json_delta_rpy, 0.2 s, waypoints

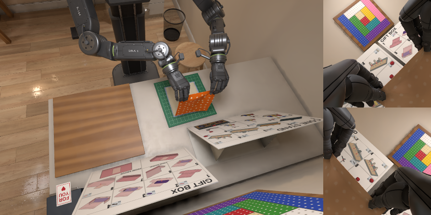R 645 120 1029, 52 14 -85, 82 22 53, 0, tips 12 36 106, 17 43 106, 3 42 106, -10 38 102, -23 40 92. L 644 242 1029, 51 -13 -85, -82 21 -53, 0, tips 13 -36 105, 19 -44 106, 4 -40 106, -10 -38 102, -24 -40 92. Base. Camera 911 -91 1633, -37 16 -91, 26 96 6

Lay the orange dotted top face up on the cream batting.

{"right": {"position": {"x": -1.2, "y": -0.6, "z": -9.0}, "thumb": {"thumb_x": 1.7, "thumb_y": 19.4, "thumb_z": -6.6}, "index": {"index_x": -0.5, "index_y": -11.2, "index_z": -4.0}, "middle": {"middle_x": 0.3, "middle_y": -4.9, "middle_z": -2.2}, "ring": {"ring_x": 0.0, "ring_y": -0.1, "ring_z": 0.0}, "little": {"little_x": 0.1, "little_y": 0.0, "little_z": 0.0}}, "left": {"position": {"x": -1.8, "y": 0.1, "z": -9.1}, "rotation": {"roll": 0.1, "pitch": 0.1, "yaw": 0.0}, "thumb": {"thumb_x": 1.6, "thumb_y": -17.5, "thumb_z": -6.5}, "index": {"index_x": -2.5, "index_y": 11.2, "index_z": -4.1}, "middle": {"middle_x": 0.4, "middle_y": 5.8, "middle_z": -3.0}, "ring": {"ring_x": 0.0, "ring_y": 0.2, "ring_z": 0.4}}, "base": {"forward": 0.0, "left": -0.1, "turn_left": 0.0}}
